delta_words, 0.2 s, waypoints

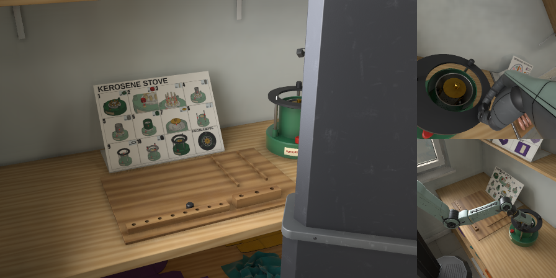R 392 502 1478, 3 100 3, 32 -4 95, 6, tips 21 39 148, 22 73 150, 8 54 76, -14 52 68. Base. Camera 721, -1 41 91, 100 2 0

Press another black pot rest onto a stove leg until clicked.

R down 2 tipaway 0 close 6t500503499i501496499m500500500r500500500 B500500500
